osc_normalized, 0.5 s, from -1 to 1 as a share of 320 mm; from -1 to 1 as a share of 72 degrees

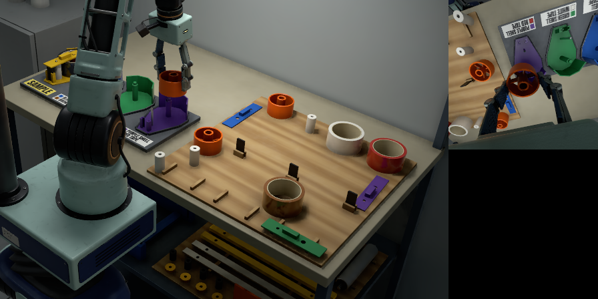R 496 202 150, 10 -1 -100, 0 100 -1, 72. Base. Camera -630 -768 954, 67 47 -57, 61 -79 7

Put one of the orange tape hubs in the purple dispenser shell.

[0.011, 0.055, -0.054, 0.002, 0.005, -0.001, 0.09, 0.000, 0.000, 0.000]
